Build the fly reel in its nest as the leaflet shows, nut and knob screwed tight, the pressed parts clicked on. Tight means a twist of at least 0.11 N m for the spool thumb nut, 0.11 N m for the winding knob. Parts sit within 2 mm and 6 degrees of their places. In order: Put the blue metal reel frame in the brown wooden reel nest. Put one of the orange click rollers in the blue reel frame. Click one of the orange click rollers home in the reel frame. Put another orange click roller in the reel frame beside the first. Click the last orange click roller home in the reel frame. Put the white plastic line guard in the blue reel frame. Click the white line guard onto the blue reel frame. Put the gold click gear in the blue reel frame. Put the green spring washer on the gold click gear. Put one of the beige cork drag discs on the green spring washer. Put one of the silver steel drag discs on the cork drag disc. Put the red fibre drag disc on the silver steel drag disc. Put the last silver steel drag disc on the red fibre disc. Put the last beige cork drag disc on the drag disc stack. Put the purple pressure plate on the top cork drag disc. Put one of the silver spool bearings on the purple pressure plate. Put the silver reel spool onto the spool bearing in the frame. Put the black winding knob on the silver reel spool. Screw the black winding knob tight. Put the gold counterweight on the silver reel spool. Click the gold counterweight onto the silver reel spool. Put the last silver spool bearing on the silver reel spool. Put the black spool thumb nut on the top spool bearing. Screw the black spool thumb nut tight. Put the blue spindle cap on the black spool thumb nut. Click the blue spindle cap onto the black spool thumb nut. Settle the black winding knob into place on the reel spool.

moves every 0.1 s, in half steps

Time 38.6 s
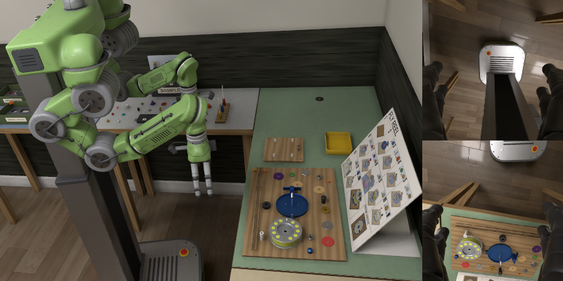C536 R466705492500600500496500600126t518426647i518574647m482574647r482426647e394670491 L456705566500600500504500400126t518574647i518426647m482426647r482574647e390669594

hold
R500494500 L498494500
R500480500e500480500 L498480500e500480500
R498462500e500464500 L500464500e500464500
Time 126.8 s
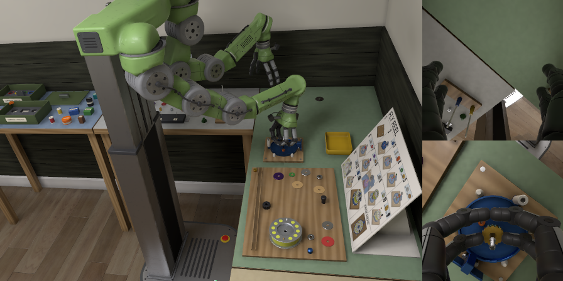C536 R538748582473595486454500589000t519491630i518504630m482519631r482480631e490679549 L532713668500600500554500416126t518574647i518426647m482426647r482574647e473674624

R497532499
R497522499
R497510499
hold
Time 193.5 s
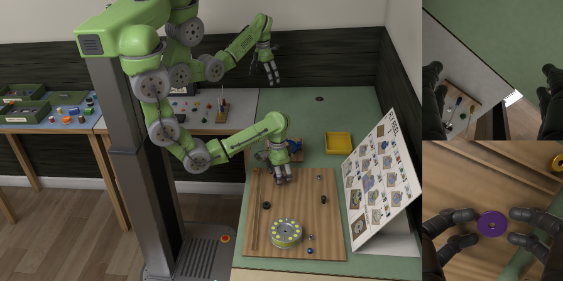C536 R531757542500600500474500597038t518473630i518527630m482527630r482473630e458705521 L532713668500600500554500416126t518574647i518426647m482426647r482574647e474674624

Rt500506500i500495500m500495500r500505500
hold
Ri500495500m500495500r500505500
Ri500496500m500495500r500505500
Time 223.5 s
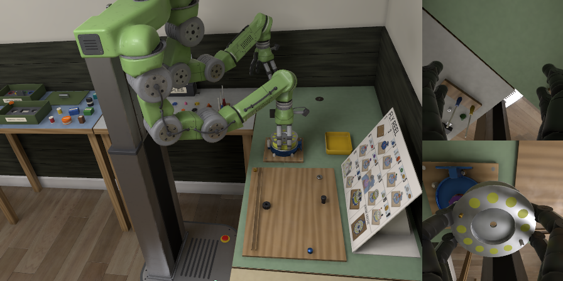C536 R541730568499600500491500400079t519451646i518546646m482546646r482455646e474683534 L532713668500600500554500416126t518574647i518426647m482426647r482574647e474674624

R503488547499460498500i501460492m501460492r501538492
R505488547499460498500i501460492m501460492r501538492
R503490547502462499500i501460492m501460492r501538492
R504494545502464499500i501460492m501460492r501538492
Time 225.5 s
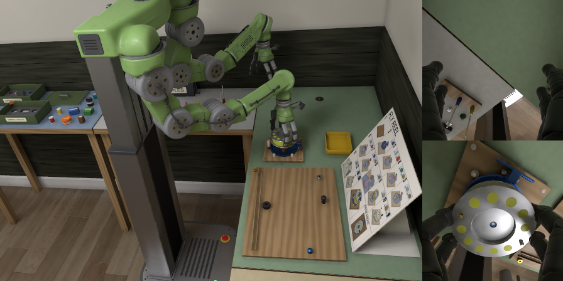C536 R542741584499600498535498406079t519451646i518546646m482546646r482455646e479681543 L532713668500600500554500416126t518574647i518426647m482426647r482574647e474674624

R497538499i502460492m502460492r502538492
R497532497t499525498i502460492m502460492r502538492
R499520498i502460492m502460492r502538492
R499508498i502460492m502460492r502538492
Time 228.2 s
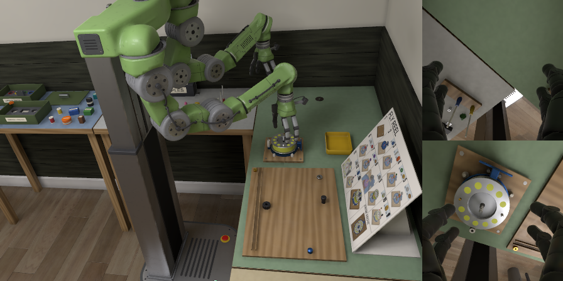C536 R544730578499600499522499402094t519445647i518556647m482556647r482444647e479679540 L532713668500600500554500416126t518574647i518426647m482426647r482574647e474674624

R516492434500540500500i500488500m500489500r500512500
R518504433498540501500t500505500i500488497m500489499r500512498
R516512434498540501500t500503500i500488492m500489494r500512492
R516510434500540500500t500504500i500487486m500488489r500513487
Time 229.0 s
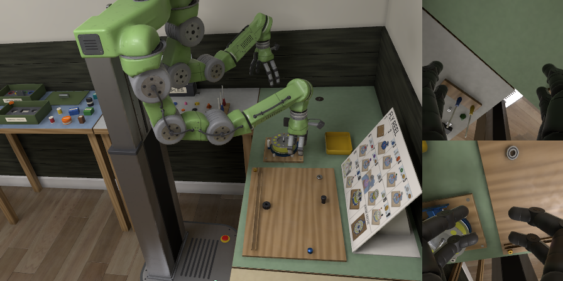C536 R552733550499600500464499407045t519464637i518525631m482527631r482474631e479683528 L532713668500600500554500416126t518574647i518426647m482426647r482574647e474674624

R514512434500540500500t500510491i500496499m500494499
R516510434499540498500t500508496
R516510434499540498500t500506499
R516510434499540498500t500505500i500499500
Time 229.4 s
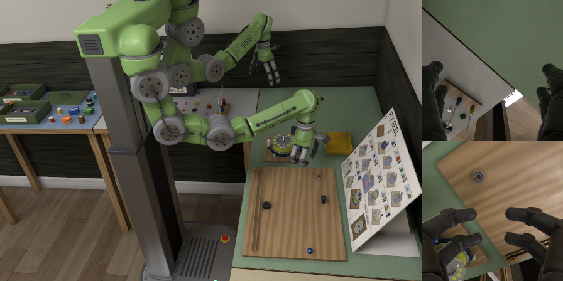C536 R555736537499600500438500421032t519475631i518523630m482523630r482478631e480685523 L532713668500600500554500416126t518574647i518426647m482426647r482574647e474674624

R514510434499538498500t500504500
R514510434500540500500
R516510434500540500500
R516510434499540498500
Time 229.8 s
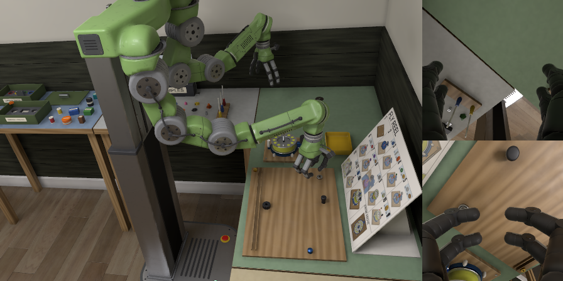C536 R559738523499600501418500442029t519478631i518522630m482523630r482478631e483686518 L532713668500600500554500416126t518574647i518426647m482426647r482574647e474674624

R516512434497540499500
R516510434497540499500
R514510434499540498500
R513510437499538498500
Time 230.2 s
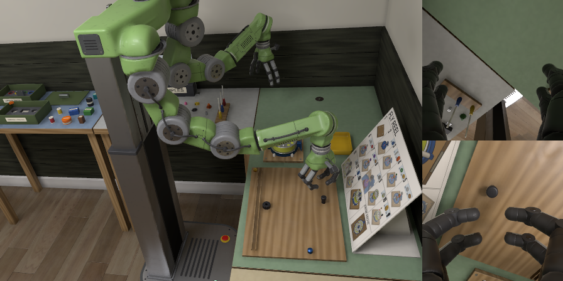C536 R563741509500600500405500469029t519478631i518522630m482523630r482478631e485686513 L533713668500600500554500416126t518574647i518426647m482426647r482574647e474674624

R511508446499532498500
R510506454499526498500
R508506461500524500500
R507504464500522500500
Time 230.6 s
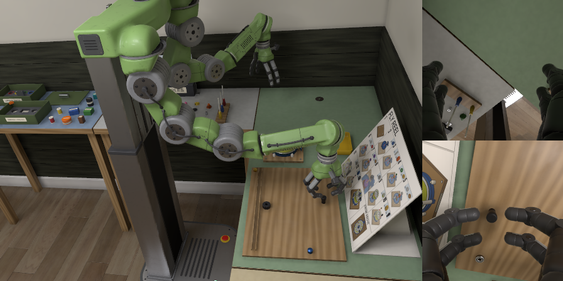C536 R565742500500600500401500488029t519478631i518522630m482523630r482478631e488685509 L532713668500600500554500416126t518574647i518426647m482426647r482574647e473674624

R503502476499514498500
hold
hold
R498498501
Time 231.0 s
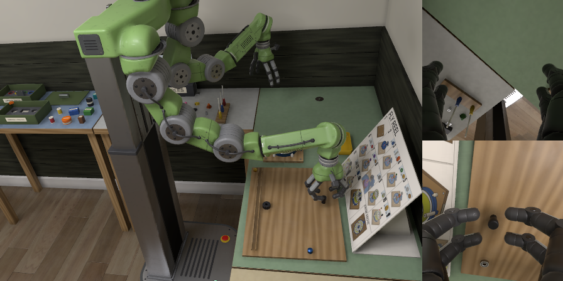C536 R566743498501600500400501492029t519478631i518522630m482523630r482478631e488685507 L532713668500600500554500416126t518574647i518426647m482426647r482574647e473674624

R498502501
R499512503
R497524505499498503500
R495530504
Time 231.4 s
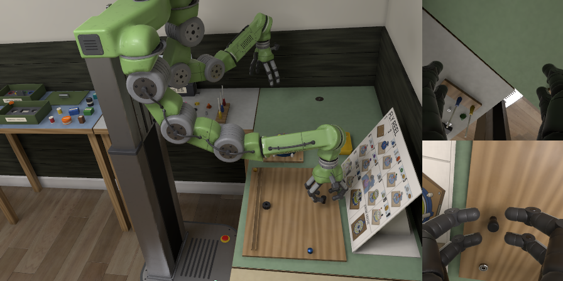C536 R566746499500600499400499491029t519478631i518522630m482523630r482478631e489685508 L532713668500600500554500416126t518574647i518426647m482426647r482574647e474674624

R496528501
R498522501
R498514501
hold
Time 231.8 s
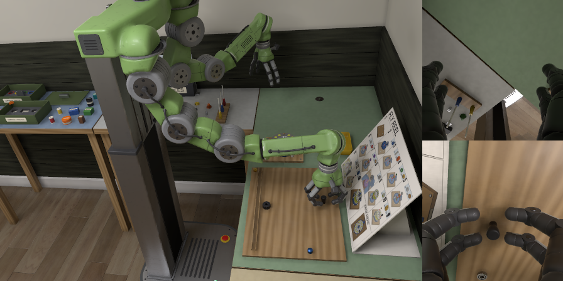C536 R566751499499600499400499491029t519478631i518522630m482523630r482478631e489686508 L532713668500600500554500416126t518574647i518426647m482426647r482574647e473674624

R497502499
hold
Rt500502500i500498500m500497500r500503500
Rt500504500i500495500m500495500r500505500
Rm500495500r500505500
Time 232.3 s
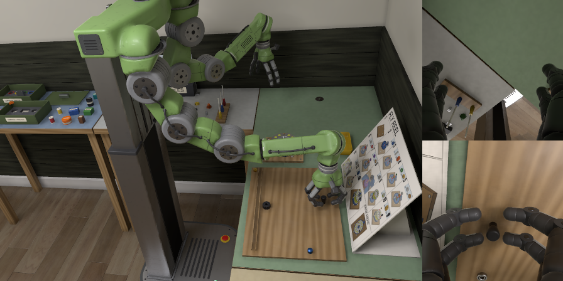C536 R566751499500600499400500491023t519481631i518519630m482519630r482481631e489686508 L532713668500600500554500416126t518574647i518426647m482426647r482574647e474674624

Rt500504500i500495500m500495500r500505500
Ri500495500m500495500r500505500
Rt500503500i500495500m500495500r500505500
Rt500503499i500495500m500495500r500505499
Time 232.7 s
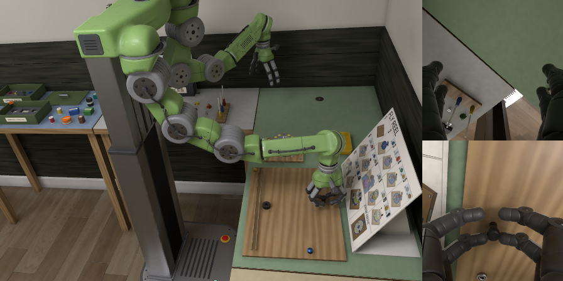C536 R566751499500600499400500491015t519484631i518514630m482515631r482486631e489686508 L532713668500600500554500416126t518574647i518426647m482426647r482574647e474674624

Rt500504499i500495500m500501500r500500499
Rt500504500i500495500m500501500r500500499
Rt500504500i500495500
Rt500504500i500495500
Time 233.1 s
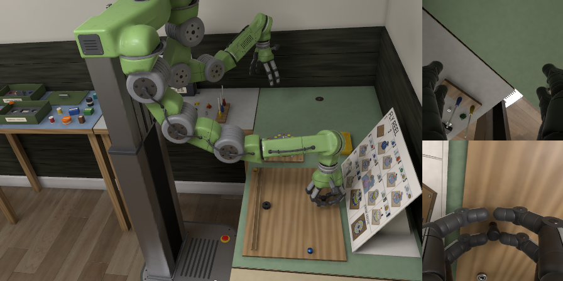C536 R566751499500600499400500491003t519489630i518508630m482516631r482486631e489686508 L532713668500600500554500416126t518574647i518426647m482426647r482574647e474674624

Rt500504500i500495500
Rt500504500
Rt500503500
Rt500504500
Rt500500499i500497498m500497499r500503499
Rt500500498i500496497m500496498r500504498
Rt500501498i500495497m500495498
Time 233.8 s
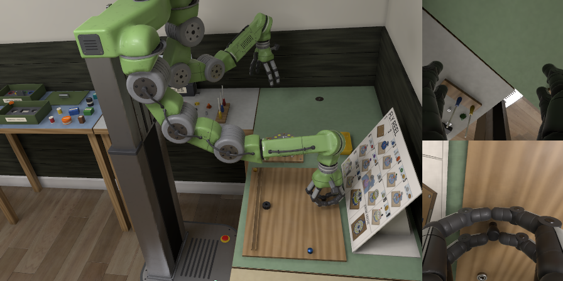C536 R566751499500600499400500491000t519492630i518505630m482515631r482486630e489686508 L532713668500600500554500416126t518574647i518426647m482426647r482574647e474674624

hold
hold
R497490499
R495484504
R490482522
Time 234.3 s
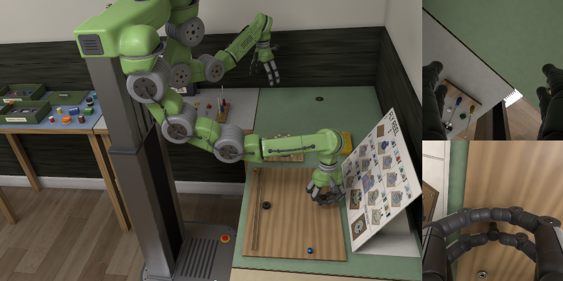C536 R565749499500600499400500491000t519492630i518504630m482515631r482486630e488686508 L533713668500600500554500416126t518574647i518426647m482426647r482574647e474674624

R483486544
R475484563
R469482578
R465478592
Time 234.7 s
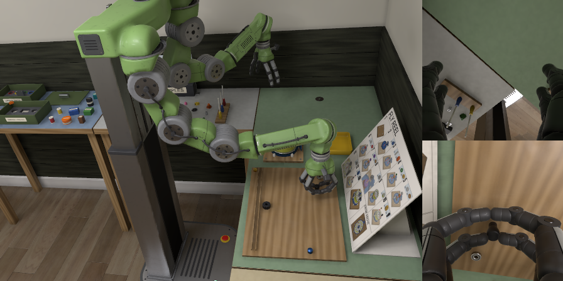C536 R561746512500600499400500491000t519492630i518504630m482515631r482486630e484689513 L532713668500600500554500416126t518574647i518426647m482426647r482574647e474674624

R463478597
R463478599
R463480599t500501499i500497498
R464478601
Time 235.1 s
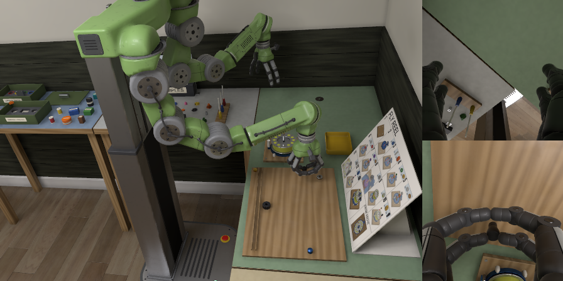C536 R554742532500600499400500491000t519492630i518504630m482514631r482486630e478691521 L532713668500600500554500416126t518574647i518426647m482426647r482574647e474674624

R463478599
R463478599
R463478597
R464480590
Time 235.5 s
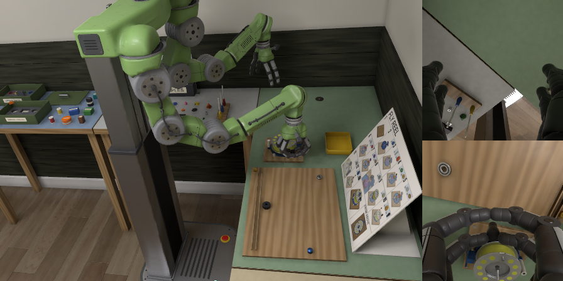C536 R546737553500600499400500491000t519492630i518504630m482514631r482486630e475690528 L532713668500600500554500416126t518574647i518426647m482426647r482574647e474674624

R468482580503498501500
R474484568
R480486553
R487492530
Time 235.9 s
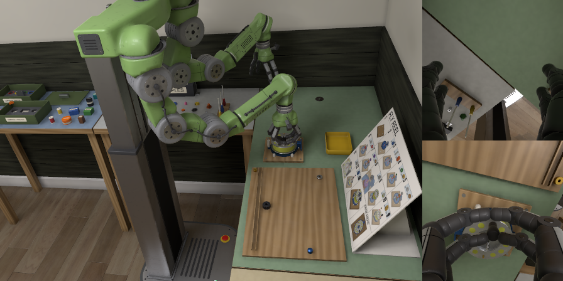C536 R541734568500600499400500490000t519492630i518504630m482514631r482486630e474689534 L532713668500600500554500416126t518574647i518426647m482426647r482574647e474674624

hold
hold
hold
hold
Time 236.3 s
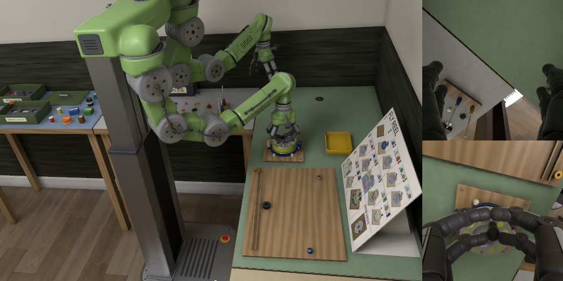C536 R540734570500600500400500490000t519492630i518504630m482514631r482486630e474689534 L532713668500600500554500416126t518574647i518426647m482426647r482574647e474674624

R497500499i500498498
R502506499t500501499
R504510499
R503512497i500498499
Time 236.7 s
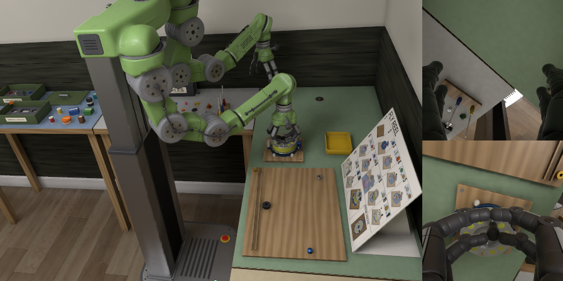C536 R541735570500600500400499490000t519491630i518504630m482514631r482486630e474689535 L532713668500600500554500416126t518574647i518426647m482426647r482574647e474674624

R501512497
R497512499
R496508499
R497504499
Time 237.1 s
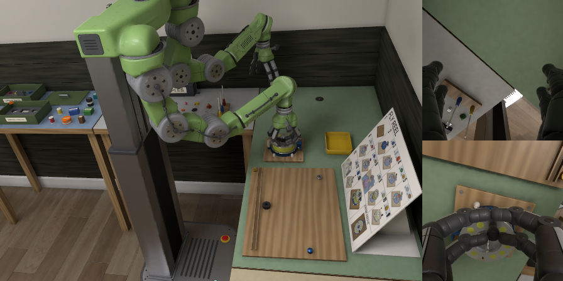C536 R541738570499600500400499490000t519491630i518505630m482514631r482486630e474690534 L533713668500600500554500416126t518574647i518426647m482426647r482574647e474674624

hold
hold
hold
Rt500500499i500499500m500497499r500503499
Rt500495500i500506500m500501499r500499499
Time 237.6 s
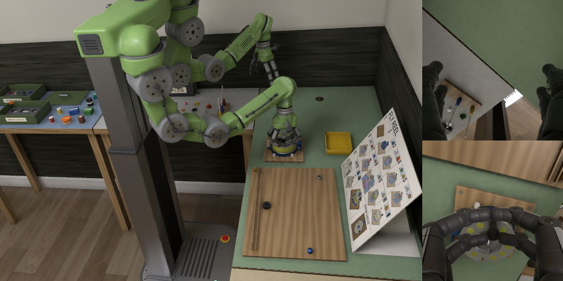C536 R541738570500600500400500490000t519491630i518505630m482514631r482486631e474690534 L532713668500600500554500416126t518574647i518426647m482426647r482574647e474674624

Rt500489501i500514501m500504500r500495500
Rt500489501i500516500m500506500r500494500
hold
Ri500505500
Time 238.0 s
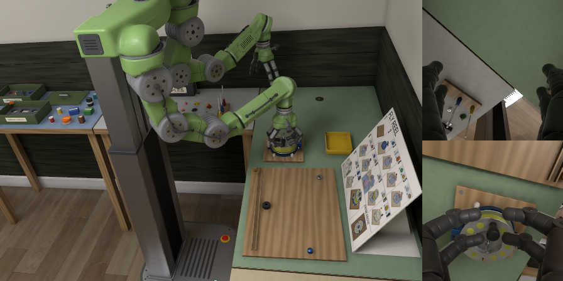C536 R541738570500600500400500490025t519479631i518520630m482520631r482481630e474690534 L532713668500600500554500416126t518574647i518426647m482426647r482574647e474674624

hold
Rt500501500
R497494499t500501500
R497486497
R497484497t500505500i500495500m500495500r500505500
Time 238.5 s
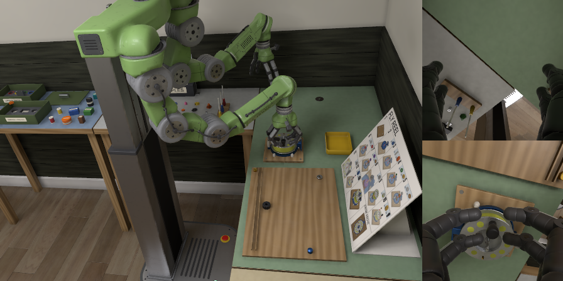C536 R541737569500600500400500490025t519480631i518520630m482520631r482480631e474690534 L532713668500600500554500416126t518574647i518426647m482426647r482574647e474674624

hold
R497496499t500504500i500495500m500495500r500505500
Rt500503500i500495500m500495500r500505500
Ri500495500m500495500r500505500
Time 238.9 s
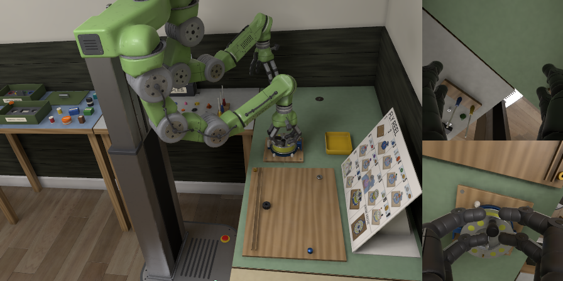C536 R541736569500600500400500490013t519486631i518514630m482514631r482487631e474689534 L532713668500600500554500416126t518574647i518426647m482426647r482574647e474674624

Rt500503500i500495500m500495500r500505500
Rt500503500i500495500m500495500r500505500
Rt500504500i500495500m500495500r500505500
Rt500504500i500495500m500495500r500505500
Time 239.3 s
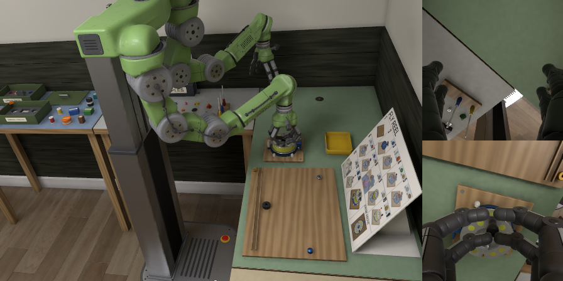C536 R541736569500600500400500490003t519490631i518508631m482508631r482492631e474689534 L532713668500600500554500416126t518574647i518426647m482426647r482574647e474674624

Rt500504500i500495500m500495500r500504500
Rt500504500
Rt500505500
Rt500502498i500496498m500495497r500505497
Rt500502498i500495497m500494497r500506497
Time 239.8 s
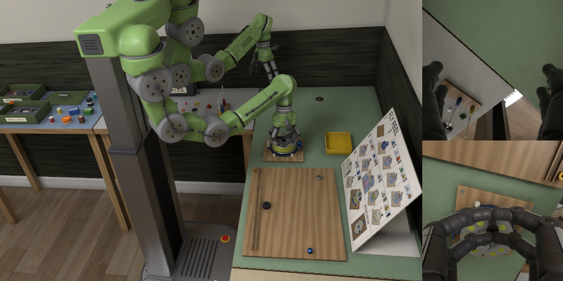C536 R541736569500600500400500490000t519493632i518506631m482506632r482493632e474689534 L532713668500600500554500416126t518574647i518426647m482426647r482574647e474674624

hold
hold
R502498499499480498500m500495497
R504498501501456497500i500496498r500505497
R507498502502430499500m500496497
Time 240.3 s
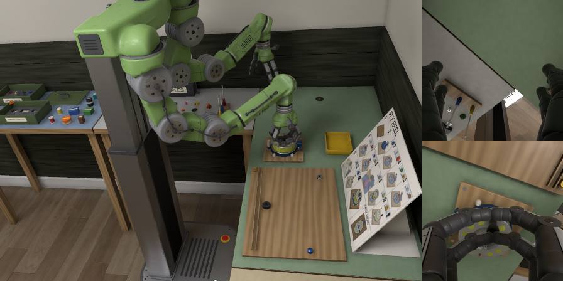C536 R542736570500600500403500476000t519493631i518505631m482506631r482494631e475689534 L532713668500600500554500416126t518574647i518426647m482426647r482574647e474674624

R509500503500412500500
R511498507499402498500r500504497
R509498509499398498500t500502499
R506498511500400500500t500501499m500496498
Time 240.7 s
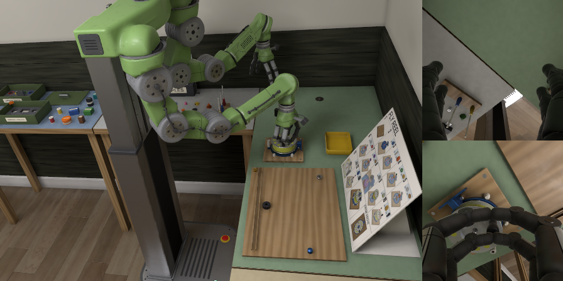C536 R544736571501600500440500420000t519493631i518505631m482506631r482494631e476686536 L533713668500600500554500416126t518574647i518426647m482426647r482574647e474674624

R504498511500402500500i500497498
R501498508500420500500m500497498
R500500506500442500500r500503498
R499510503502468499500
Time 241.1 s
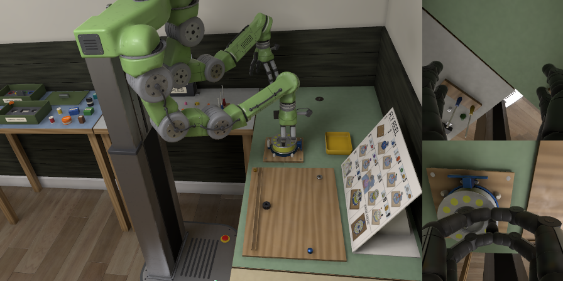C536 R545736573500600499494499400000t519492631i518505631m482506631r482494631e478683537 L532713668500600500554500416126t518574647i518426647m482426647r482574647e474674624

R497520499
R497526497m500497498
R497526497
R495526497r500502500
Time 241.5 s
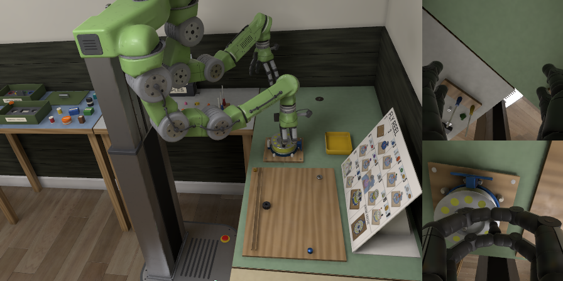C536 R545738574501600501499501400000t519492631i518505631m482507628r482494628e478684537 L532713668500600500554500416126t518574647i518426647m482426647r482574647e474674624

R495524497498504501500m500497500
R496524493498518501500m500497501
R495522491498538501500
R491522486500560500500i500498498r500501502
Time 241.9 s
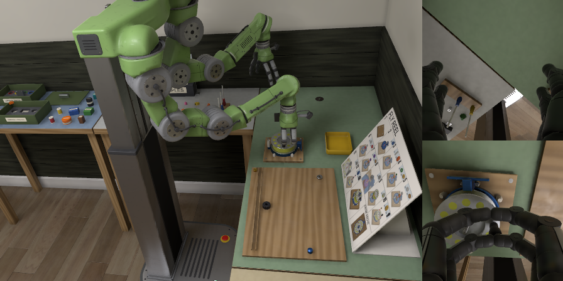C536 R546739573500600500487500401000t519492631i518505631m482507627r482495627e478684537 L532713668500600500554500416126t518574647i518426647m482426647r482574647e474674624

R489522485499578498500
R486522484500588500500
R485522486498588501500t500501499
R485522488498588501500m500498502
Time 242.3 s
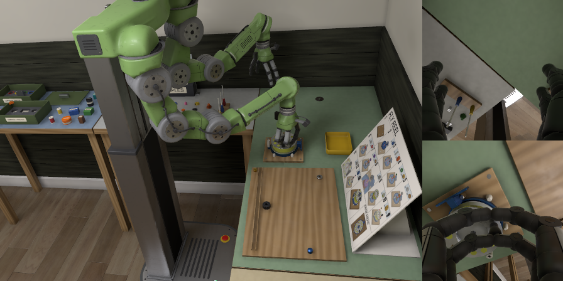C536 R544739571501600501435501424000t519492630i518505630m482507627r482495627e477687535 L532713668500600500554500416126t518574647i518426647m482426647r482574647e474674624

R482522489498590501500
R482520491498590501500t500501499r500500502
R481520494496588501500
R480520498496588501500
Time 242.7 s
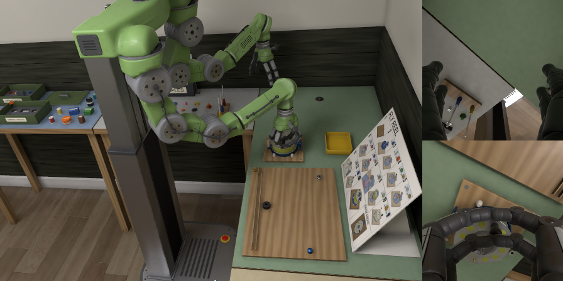C536 R542739569501600502403501477000t519492630i518505630m482507627r482495626e474690534 L532713668500600500554500416126t518574647i518426647m482426647r482574647e474674624

R481520500496590501500
R482520502496590501500
R480520504496588501500
R482520508497588503500
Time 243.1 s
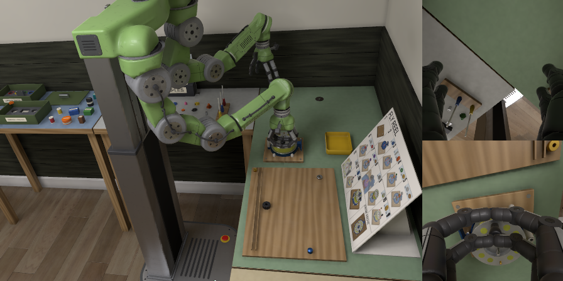C536 R539739569502600501408501538000t519492630i518505630m482507626r482494626e472693533 L532713668500600500554500416126t518574647i518426647m482426647r482574647e474674624

R484520509497590503500r500500503
R487520511497590503500m500500503
R487520511497588503500
R487520513497588505500
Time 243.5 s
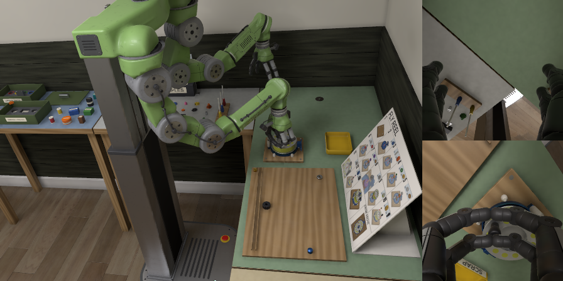C536 R537739571502600502448500585000t519492630i518505630m482506626r482493626e471695534 L532713668500600500554500416126t518574647i518426647m482426647r482574647e474674624

R490520514497588505500
R492520515497588505500r500501503
R494520515497586505500
R496520512497572505500r500501503
